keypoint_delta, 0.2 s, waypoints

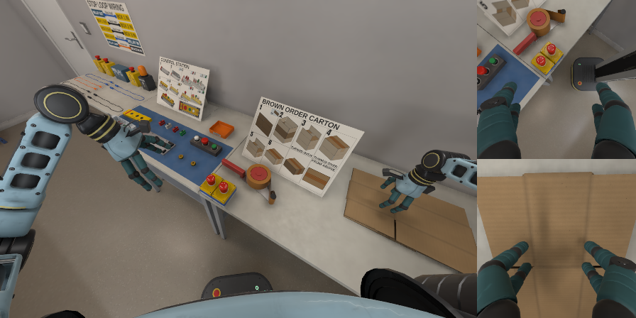R 592 579 286, -1 100 0, 54 1 84, 81, tips 19 -49 131, 19 48 131, -19 49 131, -19 -49 131. L -232 360 281, 42 91 5, 11 0 -99, 112, tips 19 66 131, 19 -66 131, -19 -66 131, -19 66 131. Base. Head -6 50. Camera 1484, 0 77 64, 100 0 0

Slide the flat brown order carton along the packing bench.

R502531501499500495503500503t500500500i500500500m500500500r500500500 L500500501t500500500r500500500 B500500500
